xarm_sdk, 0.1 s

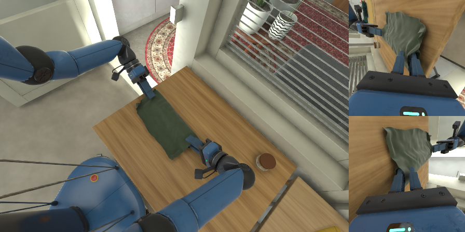R 523 -125 32, -1 84 -54, 0 54 84, 18. L 524 137 35, 0 -84 -54, 0 54 -84, 19. Base. Camera 293 -200 679, 35 27 -90, 76 -65 9
right.set_servo_cartesian([523.3, -124.6, 31.9, 122.7, -0.4, -179.7])
right.set_gripper_position(163)
left.set_servo_cartesian([524.1, 136.5, 34.7, -122.9, 0.0, 180.0])
left.set_gripper_position(168)
base.move(0.0, 0.0, 0.0)

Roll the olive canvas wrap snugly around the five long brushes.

right.set_servo_cartesian([523.5, -124.5, 32.0, 122.7, -0.3, -179.8])
right.set_gripper_position(144)
left.set_servo_cartesian([524.2, 137.1, 34.5, -122.9, 0.1, 180.0])
left.set_gripper_position(154)
